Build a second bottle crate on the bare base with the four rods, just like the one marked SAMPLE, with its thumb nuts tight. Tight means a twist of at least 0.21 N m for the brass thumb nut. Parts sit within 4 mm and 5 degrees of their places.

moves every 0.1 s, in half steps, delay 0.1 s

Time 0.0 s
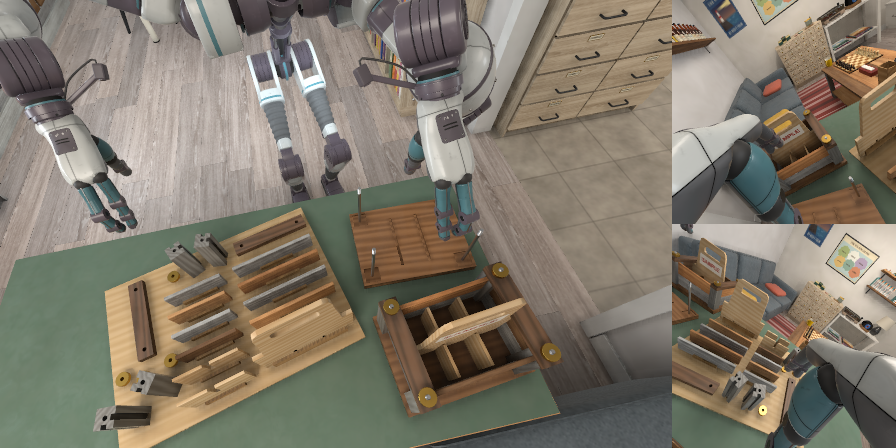C560 R378625348500600500534500406119t521487652i530630654m506630655e297548460 L528616332500600500467500594119t521514652i530370654m506370654e565643422

hold
L513500510e522492513
L532500525e558480536
L558498547e589468561
L577498563e609460586
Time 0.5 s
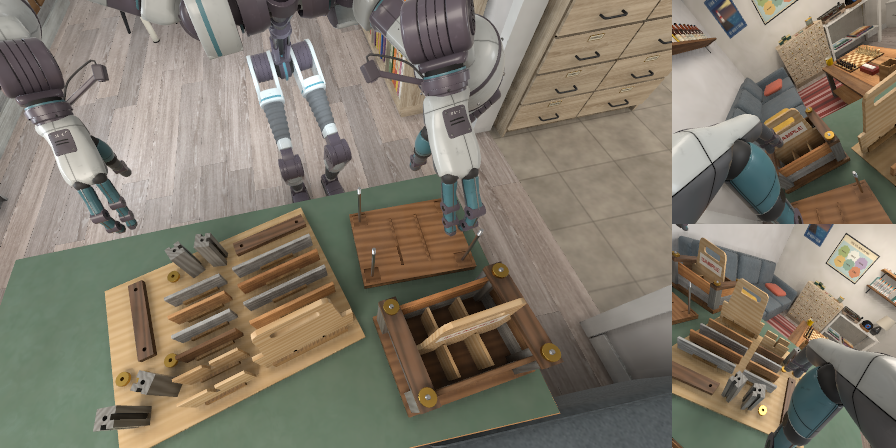C560 R378625348500600500534500406119t521487652i530630654m506630655e297548460 L532617335501600501467500594119t521514652i530370654m506370654e570641425

L586498571e612458602
L590500573e591478599
L590502573e568502590
L591502574e557510589
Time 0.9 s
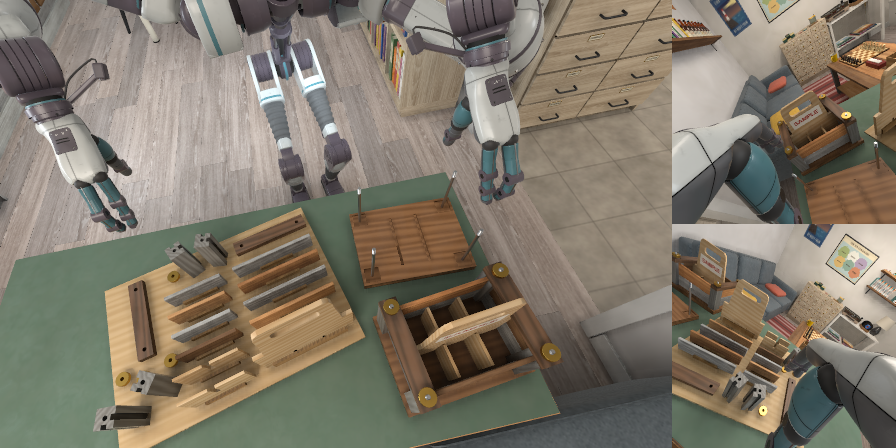C560 R378625348500600500534500406119t521487652i530630654m506630655e297548460 L551616351500600500467500594119t521514652i530370654m506370654e592634445

L593502575e554508591
L593500575e550504594
L590500575
L590502575
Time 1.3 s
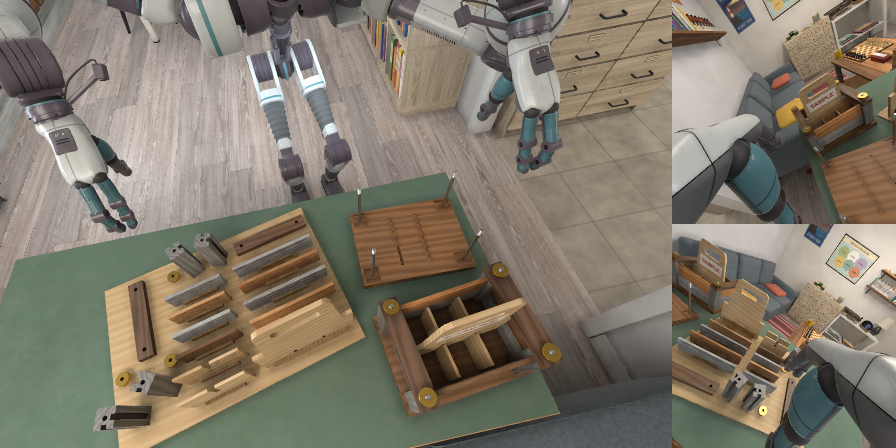C560 R378625348500600500534500406119t521487652i530630654m506630655e297549460 L571617367500600500467500594119t521514652i530370654m506370654e604636465

L591502574
L591502574
L591502574
L591504574
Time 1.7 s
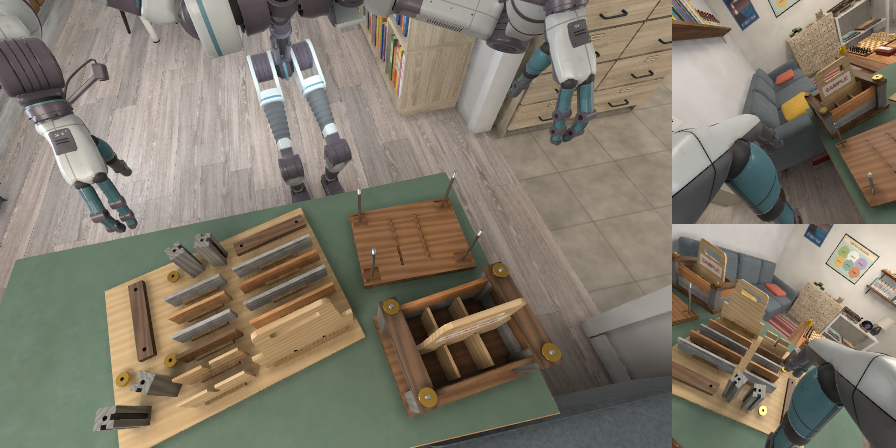C560 R378625348500600500534500406119t521487652i530630654m506630655e297549460 L591617383500600500467500594119t521514652i530370654m506370654e612636487

L590504573e520478613
L586502571
L573500561
L554502543
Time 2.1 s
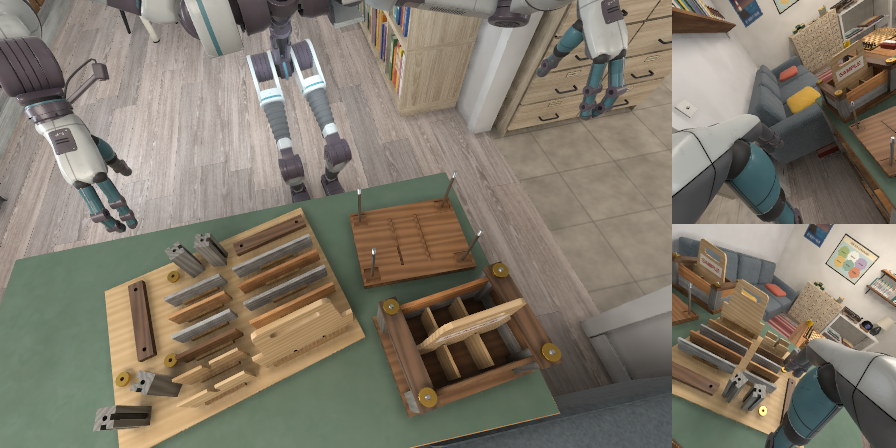C560 R378625348500600500534500406119t521487652i530630654m506630655e297548460 L610618399499600500467500594119t521514652i530370654m506370654e617632511

L533502524501498498500
hold
L502500501
hold
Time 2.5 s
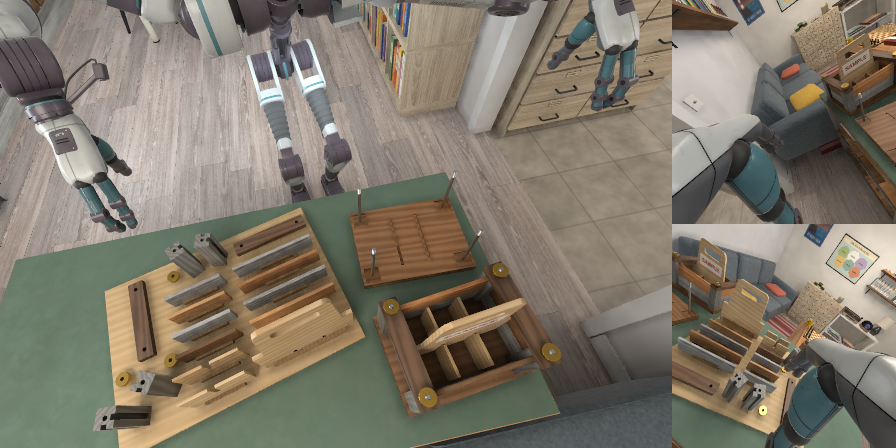C560 R378625348500600500534500406119t521487652i530630654m506630655e297548460 L616618403500600500466500594119t521514652i530370654m506370654e617629521

hold
hold
Ri501500500
Ri502500500m502500500
Ri503500500m503500500
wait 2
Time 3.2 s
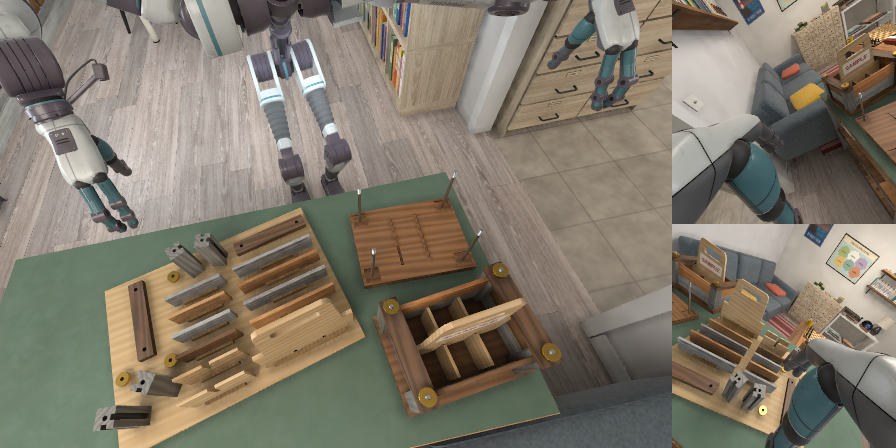C560 R378625348500600500534500406119t521486652i532629654m508630655e297548460 L616618403500600500466500594119t521514652i530370654m506370654e617629521

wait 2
Ri501500500
R504492493500492500500t500503501i501494501m500497500
R514480480500480500500t500506501i500492501m500493500
R525498466500470500500t500509501i500490500m500490500
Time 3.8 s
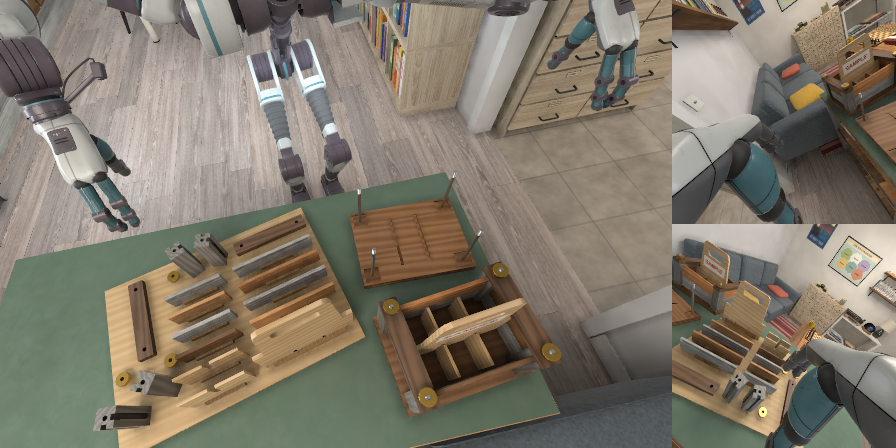C560 R379624347500600500538500407119t521488652i534626654m509629654e297549459 L616618403500600500466500594119t521514652i530370654m506370654e617629521

R533544455501464498500t500511501i500491500m500489500
R534578453501468498500t500511500i500491500m500489500
R527592462500478500500t500511500i500490500m500489500e495570432
R520590474500486500500t500510500i500489500m500489500e499552451
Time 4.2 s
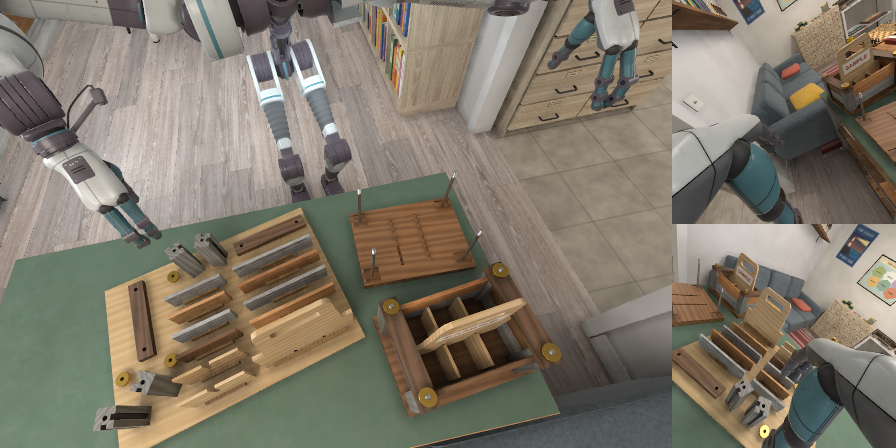C560 R386634338500600500559500419093t522501654i533614655m509615654e294565444 L616618403500600501466500594119t521514652i530370654m506370654e617629521

R514582483498490499500t500510500i500489500m501489500e499546462
R510570487498494499500t500511500i500489500m501489500
R508556491498496499500t500510500i500495500m500489500
R505538496t500508500i500495500m500495500
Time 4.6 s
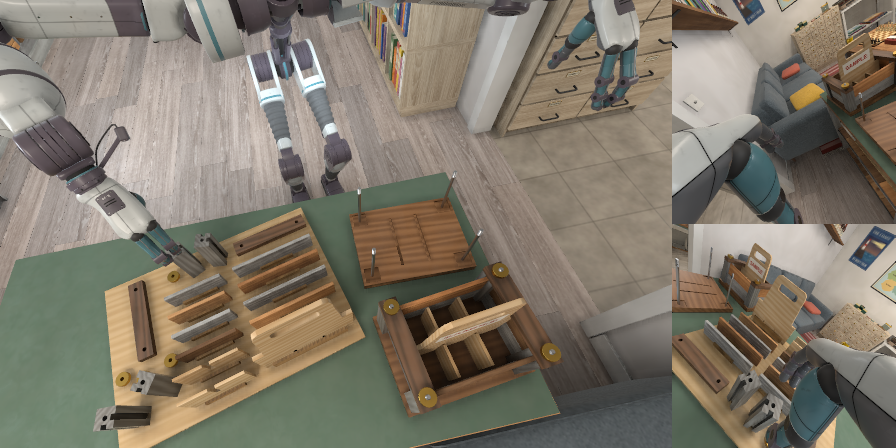C560 R388651334500600500564500423066t522514653i533600655m509601655e293575435 L616618403500600500466500594119t521514652i530370654m506370654e617628521

R503516499t500502500i500496500m500496500
Rt500502500
R500498500i500499500m500498500
Rt500508499i500497500m500495499
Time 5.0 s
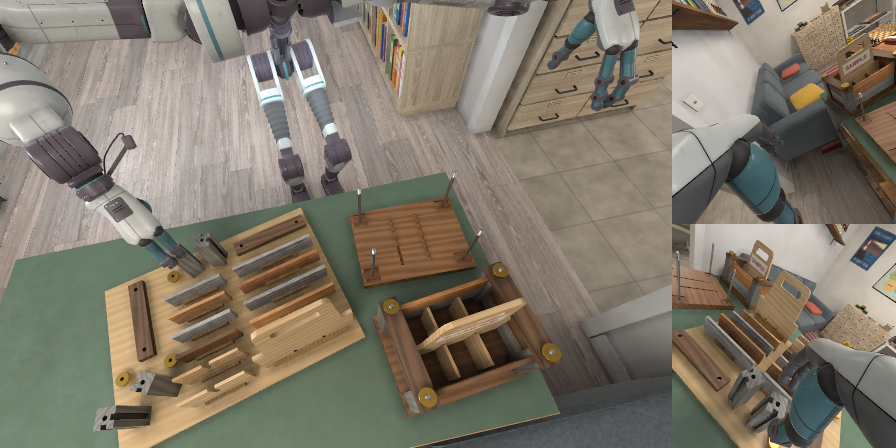C560 R389654334500600500564500423056t522519653i533595655m509596655e293578433 L616618403500600500466500594119t521514652i530370654m506370654e617628521

Rt500501500i501500500m499500500e498514499
Ri501500500m500501500e491542499
Ri500501500e487564499
Rt500499500e488570497
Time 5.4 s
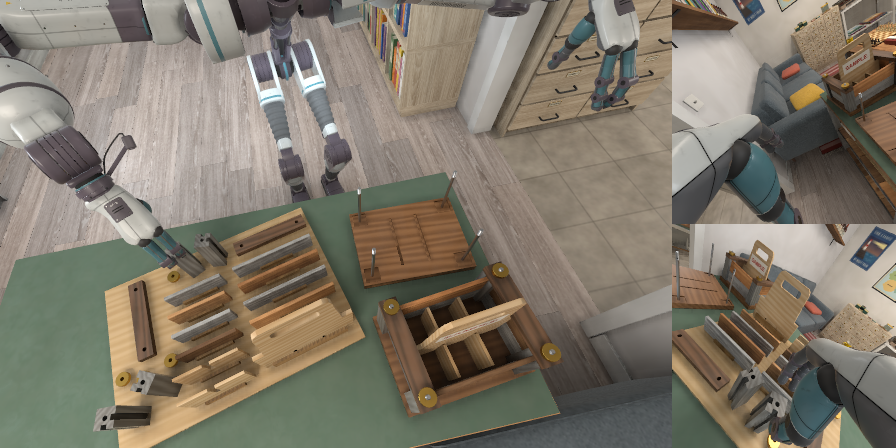C560 R389654334500600500564500423054t521521653i534595655m509595654e292582434 L616618403500600500466500594119t521514652i530370654m506370654e617629521

Re489570498
Re495562497
Re498554496 Le501496503
hold
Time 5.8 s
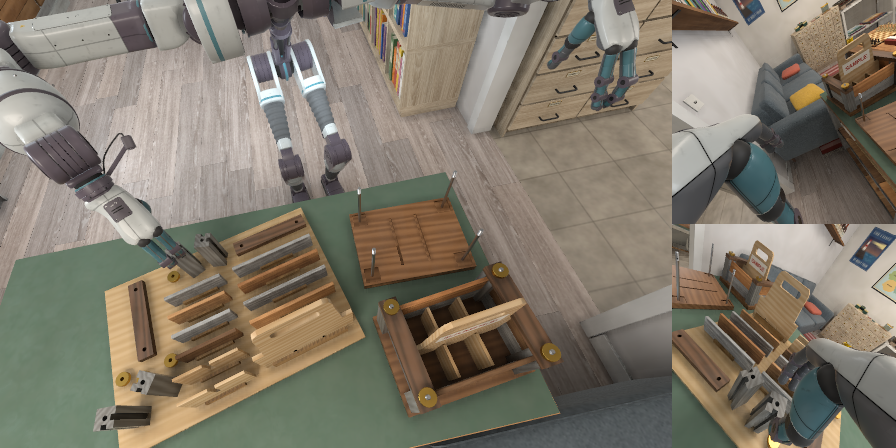C560 R389654334501600500564499423054t521521653i534595655m509595654e290597433 L616618403500600500466500594119t521514652i530370654m506370654e617629520

hold
R501504503
hold
hold
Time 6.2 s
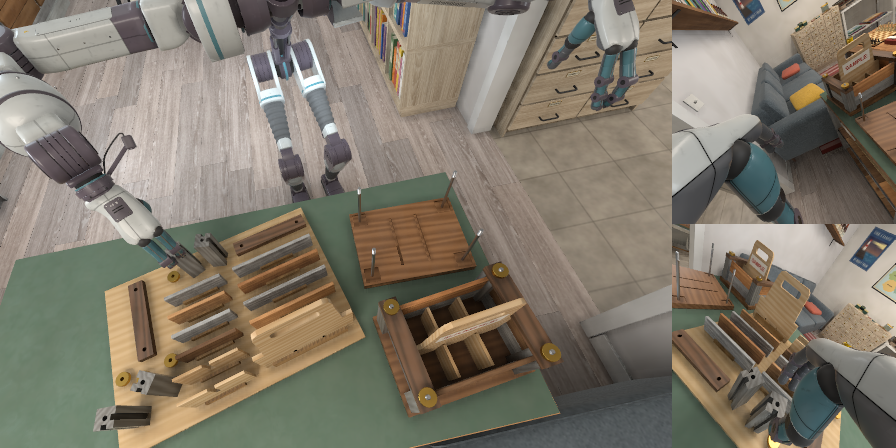C560 R389654334500600500564500423054t521521653i534595655m509595654e290601433 L616618403500600500466500594119t521514652i530370654m506370654e617628521

hold
hold
R500504500
R501514498502498501500
R501528498
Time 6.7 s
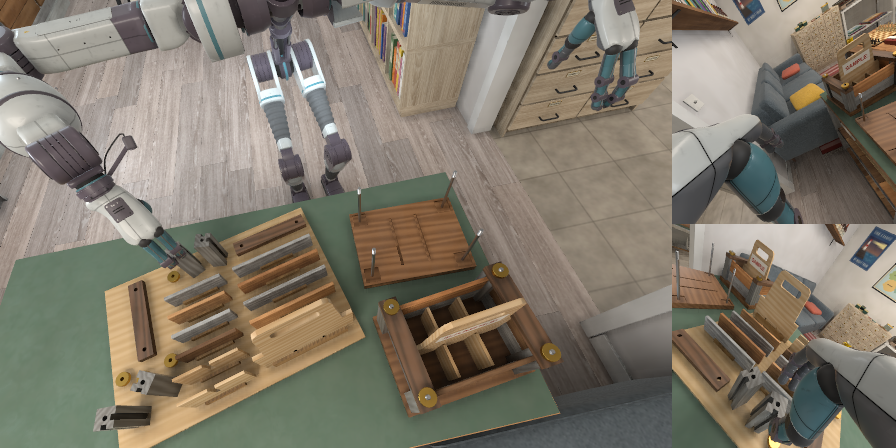C560 R389655334500600500564500424054t521521653i534595655m509595654e290601433 L616618403500600500466500594119t521514652i530370654m506370654e618628521

R501542498
R500546500
R501548503t500502500i500498500m500498500
R500542500t500505500i500495500m500495500
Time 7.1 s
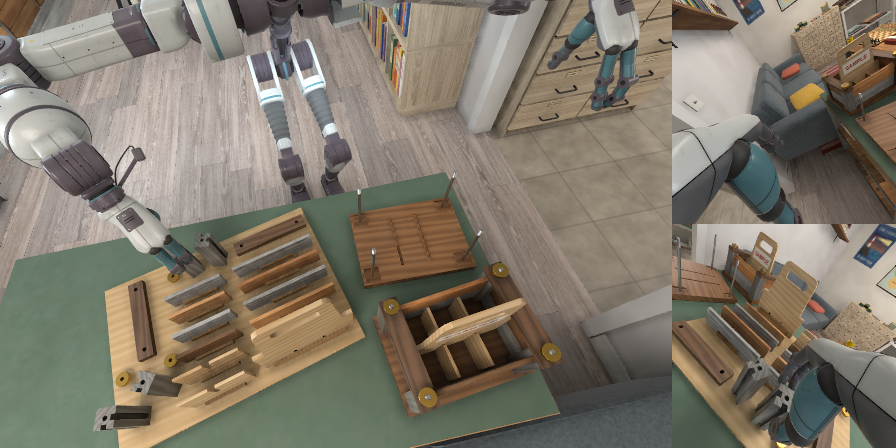C560 R389664334500600501565501424054t521521653i534595655m509595654e290606432 L616618403500600500466500594119t521514652i530370654m506370654e618628521

R500536500t500505500i500495500
R500522500t500505500i500495500m500495500
R500508500t500504500i500495500m500495500
Rt500504500i500495500m500495500
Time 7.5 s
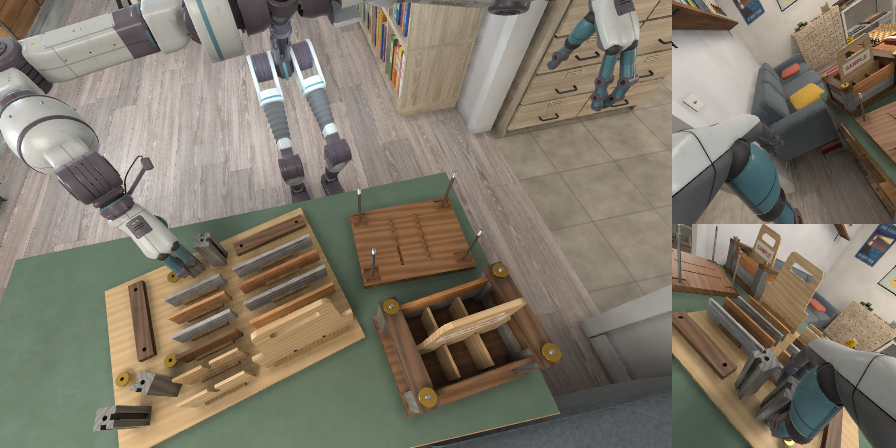C560 R389670334500600501565501424043t522526653i534589655m509590654e290607432 L616618403500600500466500594119t521514652i530370654m506370654e618628521

Rt500504500i500495500m500495500
Rt500504500i500495500m500495500
R500496500t500505500i500495500m500495500
R500476500t500501500i500498500m500495500
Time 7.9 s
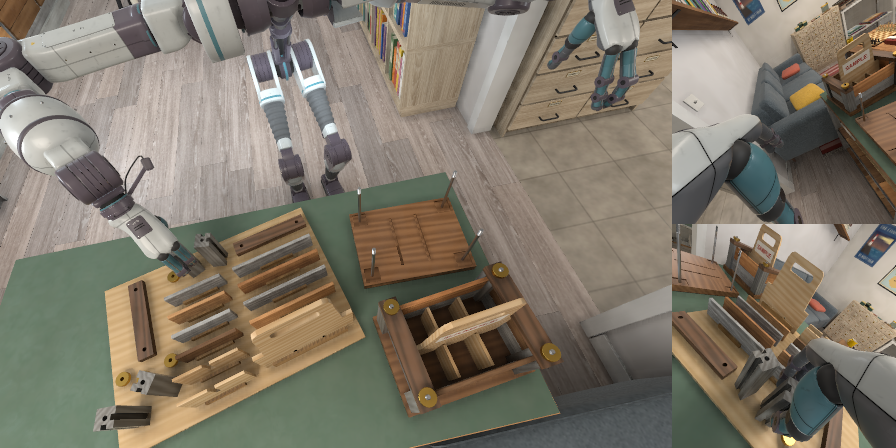C560 R389670334500600501565501424033t522530654i534583655m509584654e290607432 L616618403500600500466500594119t521514652i530370654m506370654e618628521

R500452500t500507498i500497499m500498499
R500440500t501520494i499491497m499493496
R500446500t503533489i498485495m499487494
R500468500t503534489i498483495m499485494
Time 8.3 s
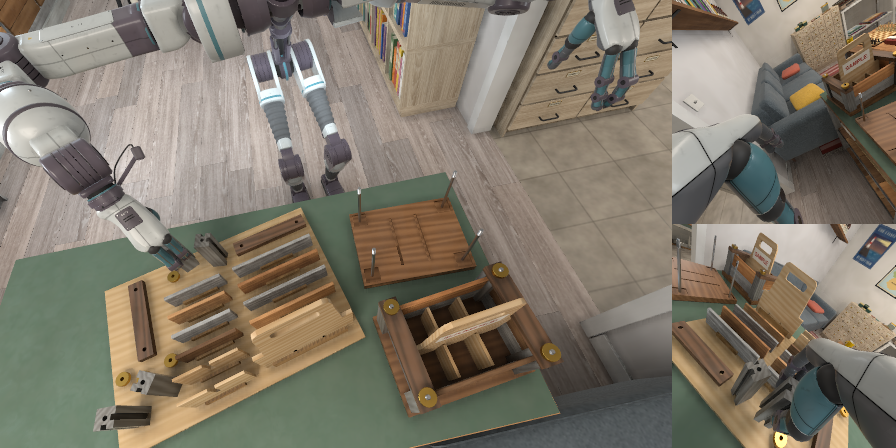C560 R389660334500600500565500424029t521532653i534582654m509582654e290605432 L616618403500600500466500594119t521514652i530370654m506370654e618628521

Rt504533489i498482495m499484494
R500500500
hold
R499496497
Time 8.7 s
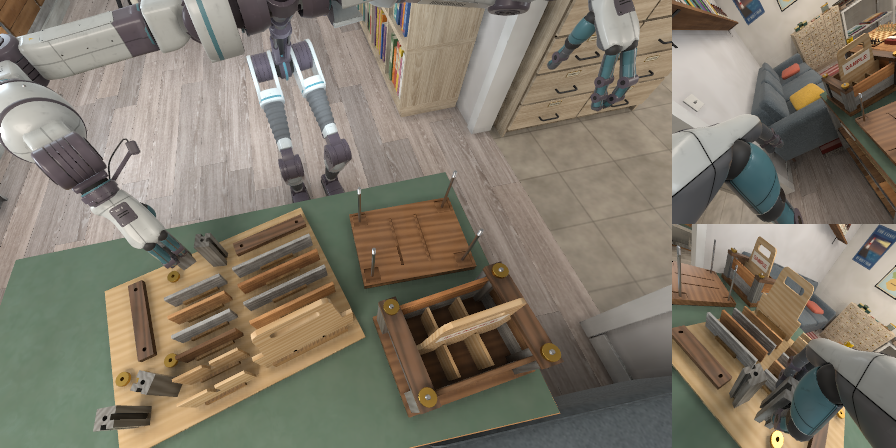C560 R389658334500600501565501424028t521533653i534582655m509582654e290605432 L616618403500600500466500594119t521514652i530370654m506370654e618628521

R500478488e507554488 Le500502500
R500460477e515586474
R504448465e531602455
R508442463
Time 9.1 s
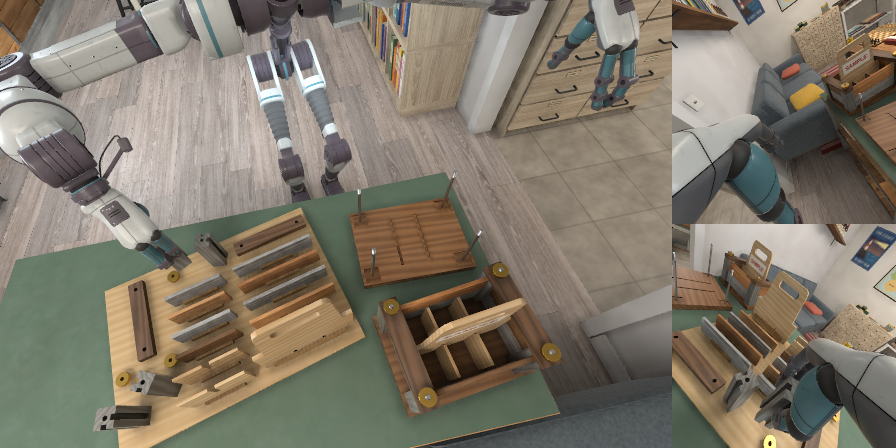C560 R389652330500600500565500424028t521533653i534581655m509582654e291615430 L616618403500600500466500594119t521514652i530370654m506370654e617628521

R511436460499498502500
R519438463499496502500
R544442468500492500500
R568444475500488500500
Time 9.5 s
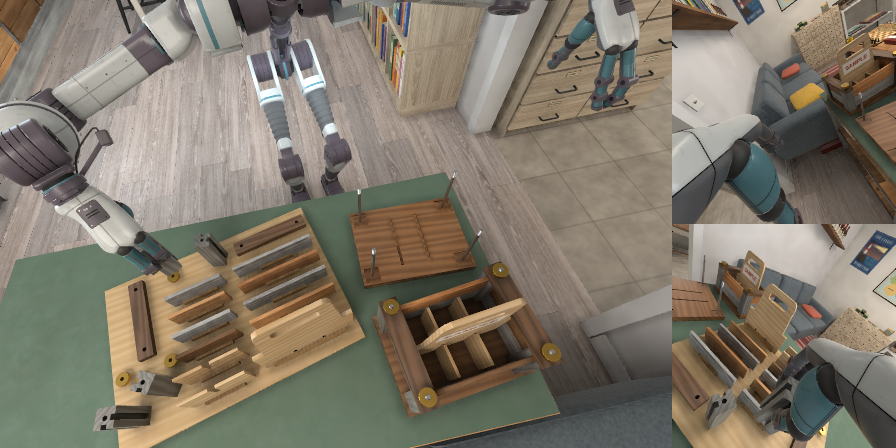C560 R392639322500600500567500425028t521533653i534582655m509582654e301631417 L616618403500600501466500594119t521514652i530370654m506370654e617628521

R588446479499484502500
R607448483499480502500
R621452487499478502500
R628456491500476500500
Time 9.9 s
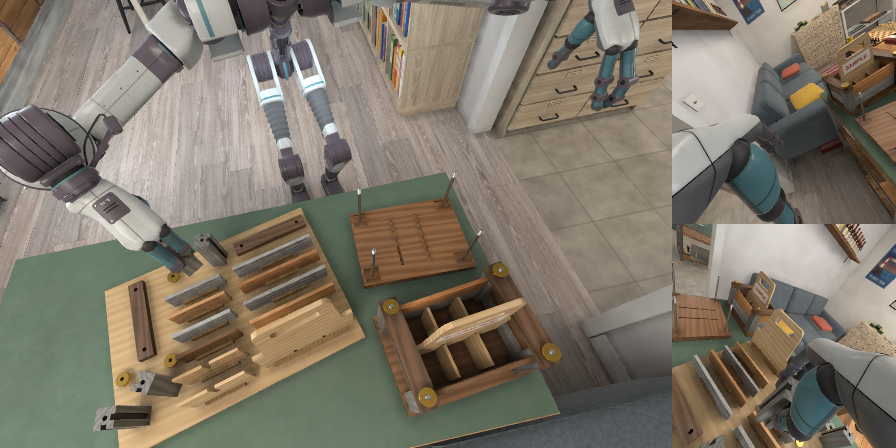C560 R413627318500600501576500435028t521533653i534582655m509582654e320638397 L616618403500600501466499594119t521514652i530370654m506370654e617628521

R629460494500476500500
R629464496500476500500
R628466498498476499500
R629468501498476499500
